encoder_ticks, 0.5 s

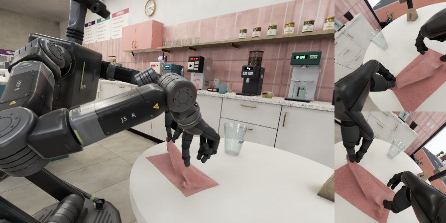R joints 41 53 -17 97 75 -75 -16, 529 -331 63, -1 7 -100, 82 58 3, 39, tips 15 20 125, 24 74 125, 6 74 125, -10 41 63, -22 40 58. L joints 89 -14 -88 78 47 -98 108, 472 -187 71, -4 -12 -99, -95 -29 7, 0, tips 15 -40 126, 24 -50 126, 7 -51 126, -11 -43 56, -22 -42 51. Torso joints 190. Camera 425 -795 279, 4 98 -18, 100 -3 7
2511,2656,1856,3157,2896,1191,1867,39,15,20,125,24,74,125,6,74,125,-10,41,63,-22,40,58,3066,1890,1051,2938,2585,936,3276,0,15,-40,126,24,-50,126,7,-51,126,-11,-43,56,-22,-42,51,190

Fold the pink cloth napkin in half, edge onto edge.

2332,2687,1964,3246,2913,1347,1862,39,15,20,125,24,74,125,6,74,125,-10,40,65,-21,40,59,3066,1890,1050,2938,2585,936,3276,0,17,-61,119,22,-42,122,6,-43,122,-11,-44,55,-22,-42,51,190
